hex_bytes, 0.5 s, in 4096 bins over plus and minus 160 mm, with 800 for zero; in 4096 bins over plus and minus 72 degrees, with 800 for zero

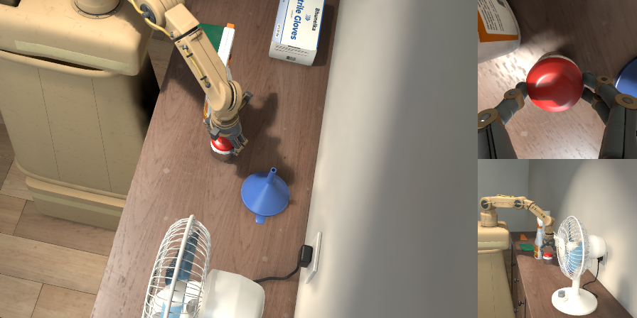R 109 1236 723, 9 99 13, 81 0 -58, 53, tips 0 -37 122, 10 31 123, -10 30 123. Camera 1294, 10 87 48, 99 -11 0

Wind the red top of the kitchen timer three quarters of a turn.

65780E7FC7EF804869A29800800800800800800800800800
